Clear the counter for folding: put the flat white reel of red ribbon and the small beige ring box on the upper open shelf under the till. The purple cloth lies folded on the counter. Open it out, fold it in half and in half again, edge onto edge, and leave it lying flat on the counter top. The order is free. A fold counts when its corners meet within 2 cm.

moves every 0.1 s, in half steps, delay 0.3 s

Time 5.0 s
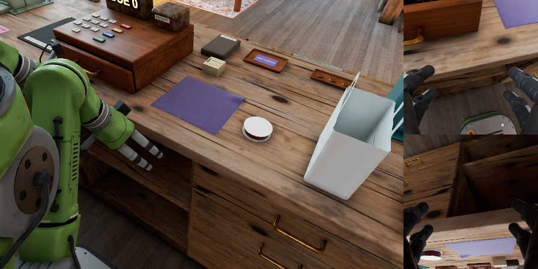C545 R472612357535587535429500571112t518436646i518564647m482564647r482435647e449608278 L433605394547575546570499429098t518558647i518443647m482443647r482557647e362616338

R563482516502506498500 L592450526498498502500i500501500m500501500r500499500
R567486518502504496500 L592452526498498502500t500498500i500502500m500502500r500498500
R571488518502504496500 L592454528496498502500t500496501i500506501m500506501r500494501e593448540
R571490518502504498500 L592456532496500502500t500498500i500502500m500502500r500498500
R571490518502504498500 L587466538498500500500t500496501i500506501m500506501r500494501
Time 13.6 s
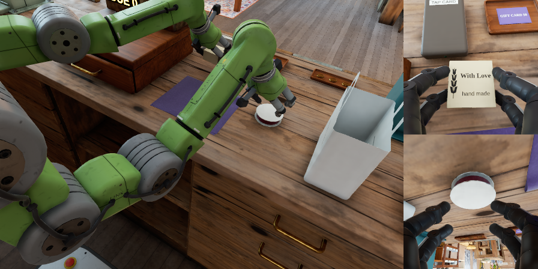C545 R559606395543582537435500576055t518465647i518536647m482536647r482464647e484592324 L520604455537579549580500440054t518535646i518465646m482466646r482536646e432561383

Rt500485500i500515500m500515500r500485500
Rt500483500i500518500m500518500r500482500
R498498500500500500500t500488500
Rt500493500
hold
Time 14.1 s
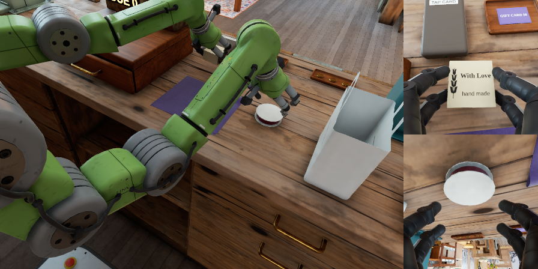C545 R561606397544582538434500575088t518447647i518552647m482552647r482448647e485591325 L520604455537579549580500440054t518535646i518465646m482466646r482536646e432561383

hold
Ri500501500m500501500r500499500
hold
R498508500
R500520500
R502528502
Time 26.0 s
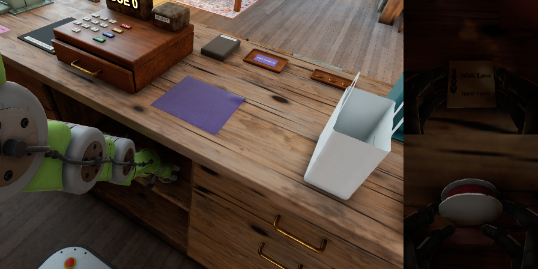C545 R483720417525582551410500543085t518449647i518550647m482531645r482461647e459607339 L444720437531579553587500450073t518545647i518456647m482456646r482545646e387617363

Rt500503500m500504500 Lr500502500
Rt500503500m500502500 Lm500500499r500500499
Ri500499500 Lm500501500r500499500
Lm500503500r500498500
Lm500504501r500496501
Lm500505501r500495501
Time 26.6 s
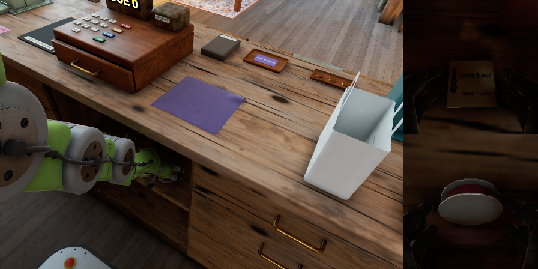C545 R483720417525582551410500543101t518442647i518558647m482558647r482442647e459607339 L444720437531579553587500450082t518549647i518452647m482446646r482555646e387617363

Lm500506501r500495501
Lr500495500
Lm500506500r500495500
R500494498e497506490 L498496498
R498486496 L496488496m500505500r500496500
R495478490 L497478494r500498500
R491474485 L497474492m500499500r500500501
R493470487 L497474492t500499500r500501500
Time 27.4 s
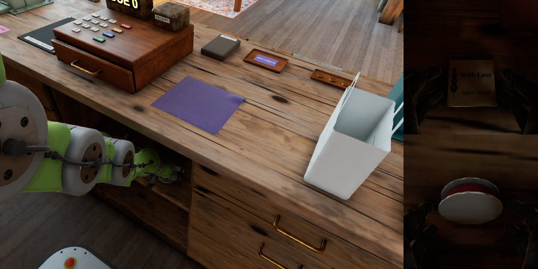C545 R483719418525582551410500543101t518442647i518558647m482558647r482442647e458609335 L444719437531579553587500450082t518549647i518452647m482453647r482548647e386617362

R486462475500500500500 L489468483
R478448456 L483456470t500498500i500502500m500501500r500499500
R467444437498502502500 L474450454498502502500t500497500i500505500m500505500r500496500
R460448424496502502500 L467448441t500499500i500501500m500501500r500499500
R459452418496502500500 L464454435498502502500t500499500i500502500m500503500r500498500
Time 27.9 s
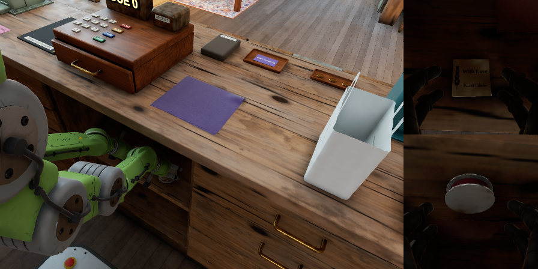C545 R479710411524583551410500543101t518442647i518558647m482558647r482442647e454612317 L442711433531579553587500450081t518548647i518452647m482452647r482548647e377620352

R459452418498504500500t500499500i500501500m500501500r500499500 L462458430496502504500t500494500i500508500m500508500r500492500
R464444425500506500500 L462456432496502504500t500498500i500502500m500501500r500498500
R470432433500506500500m500502500r500499500 L464452435494502503500t500498500i500505500m500505500r500495500
R475420442500506500500r500499500 L465446437494504503500i500498500m500498500r500501500e444490455
R478412448502506498500t500499500i500501500r500498500e503442438 L469438439492504505500t500499500i500499500m500499500r500500499e468498475
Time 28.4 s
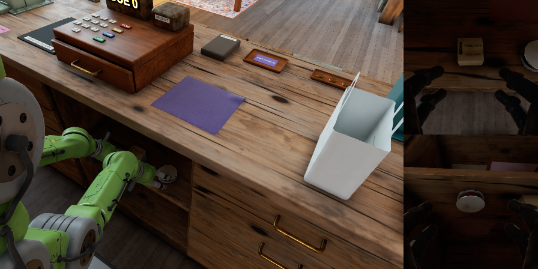C545 R469695389525584548411500546102t518441647i518559647m482558647r482442647e449610289 L432698415530582550585501448069t518543647i518458647m482459647r482542647e360619336

R482408450502508498500 L469434443491506507500i500499500r500501500
R484408452502508498500t500498500i500502500m500502500e512478437 L473432447492506505500t500498500i500501500m500501500r500499500
R486408457502508498500e513502439 L476432450492506505500t500497500i500505500m500505500r500495500
R491404461502508498500i500502500r500499500e514500451 L482426454492506505500t500499500i500501500m500501500r500499500
R501400470t500498500i500502500m500502500r500498500e509500465 L491424461493506505500t500499500
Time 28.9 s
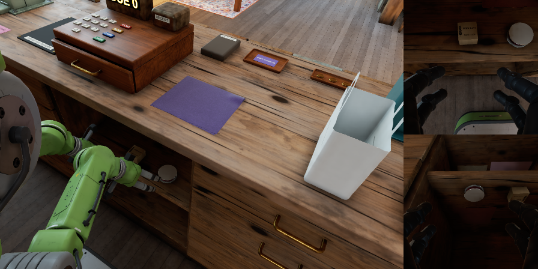C545 R463671375528583547414500551104t518440647i518560647m482560647r482440647e451600271 L423681399528586542583500444069t518543647i518458647m482458647r482542647e346615325

R508400477500504500500t500499500 L501422470494504503500t500499500i500499500m500499500r500501500
R515398485498506500500t500497500i500503500m500503500r500497500e496508496 L512418479496504502500
R521396492t500499500i500502500m500501500e491520511 L519416486498504502500t500499500i500501500m500501500r500499500
R525396492498504500500t500497500i500503500m500503500r500497500e488518523 L525414490498504502500t500497500i500505500m500505500r500495500
R525396494498504500500t500499500i500501500m500501500e487512537 L531412493t500499500i500502500m500501500r500498500
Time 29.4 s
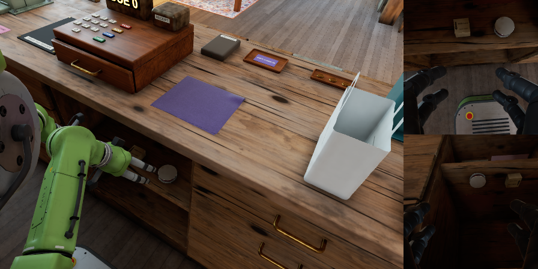C545 R463643367530583547416499555110t518437647i518562647m482563647r482438647e452599261 L422660389527589536580500440065t518540647i518460647m482460647r482540646e340611324

R530406503494504501500t500497500i500503500m500504500r500497500 L531412493500504502500
R537418515490502503500t500499500i500501500m500501500r500499500e486506585 L531412493500504500500t500499500m500499500
R545438534485502507500t500497500i500504500m500503500r500497500 L531412493500504500500t500499500
R556454553481500510500t500499500i500501500m500501500r500499500 L531412495500504500500m500501500
R566472568477498514500t500497500i500503500m500503500r500497500 L534416497500506498500
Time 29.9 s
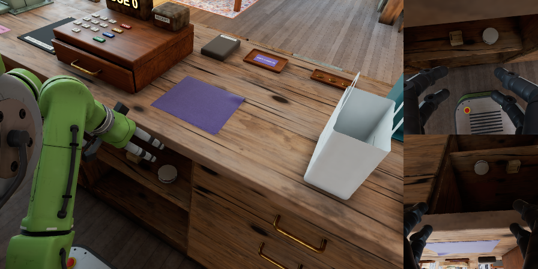C545 R470617366529585543417500556117t518433647i518566647m482567647r482433647e448602273 L429636386528589535578500437061t518539647i518462647m482461647r482538646e348608331

R571482579475498516500t500499500i500501500m500501500r500499500 L538418497502508496500
R573486583472496518500t500497500i500503500m500503500r500497500 L542420500505512494500
R575486585472496518500t500499500i500501500m500501500r500499500 L546422502507514493500
R571488581477496516500t500497500i500503500m500503500r500497500e565442626 L546428504509514493500
R566488574479498514500t500499500i500501500m500501500r500499500 L544438504509514493500
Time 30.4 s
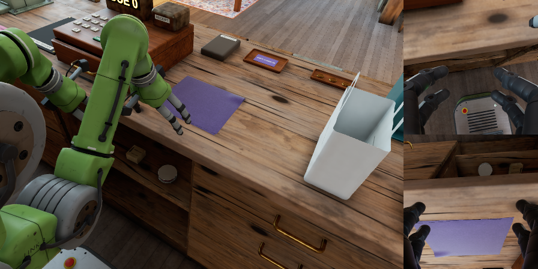C545 R487610385515596522416501554124t518430647i518570647m482570647r482430647e456589308 L439613385533588535573500431060t518538647i518462647m482462647r482538646e361602338

R556488565481498512500t500497500i500503500m500503500r500497500 L538446503507512491500
R547490554485498509500 L532454503507512491500
R529494533492498505500i500501500m500501500 L518470500
R511496511 L506486499
hold
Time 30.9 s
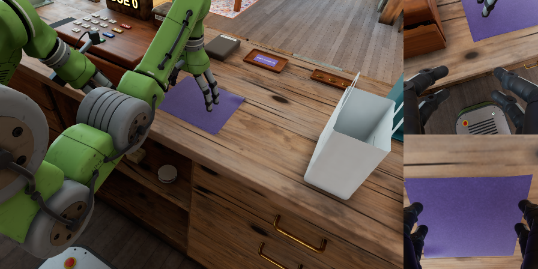C545 R504608403500600501414500552126t518426646i518574647m482574647r482426647e472571337 L451597387543582536564500423060t518538647i518462647m482462647r482538646e372598343

hold
hold
hold
hold
R498500500 L498500498
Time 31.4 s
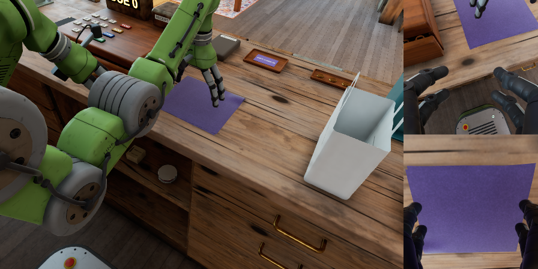C545 R505608405500600500414500551126t518426646i518574647m482574647r482426647e473569339 L452595386544582536563500422060t518538647i518462647m482462647r482538646e373598343

hold
hold
hold
hold
R496518496
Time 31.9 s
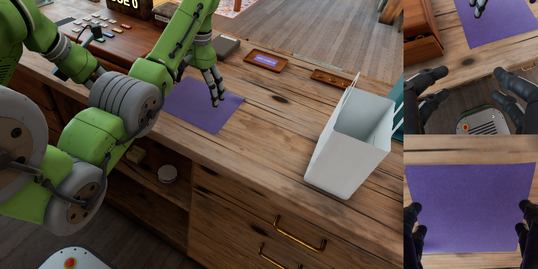C545 R505608405500600500414500551126t518426646i518574647m482574647r482426647e473570339 L452595387544582536563500422060t518538647i518462647m482462647r482538646e372598343

R495538493
R497542494
R498536496
R498530496
R498522496
R498510498
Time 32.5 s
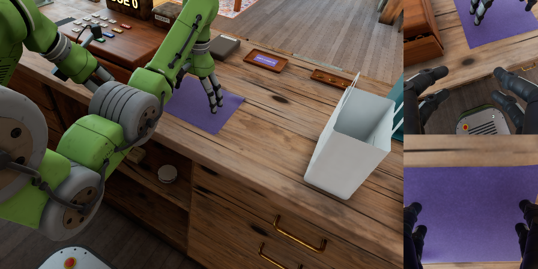C545 R505615404500600500414500551126t518426646i518574647m482574647r482426647e473576338 L452595387544582536563500422060t518538647i518462647m482462647r482538646e372598343

hold
hold
hold
Rr500501500
hold
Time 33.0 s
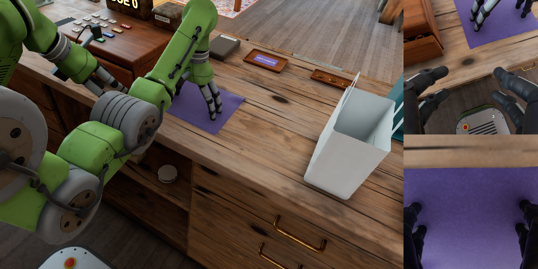C545 R504619404500600500414500551126t518426646i518574647m482574647r482426646e472579337 L452595387544582536563500422060t518538647i518462647m482462647r482538646e372598343

R498498496
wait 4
R498502500
R498508500500502498500
R500514500
R500516498
R495518490
R484518475t500501500
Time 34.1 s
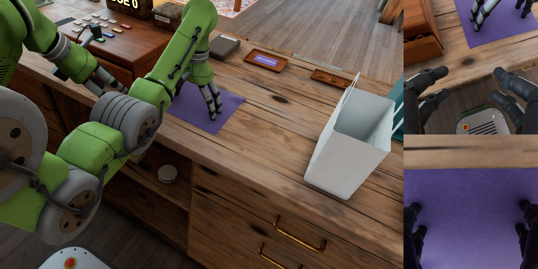C545 R504619404500600500415500552126t518425646i518574646m482574646r482426646e472579337 L452595386544582536563500422060t518538647i518462647m482462647r482538646e372598343

R470518451
R458518430
R456518426t501501501i500498501
R465518439
R477518460
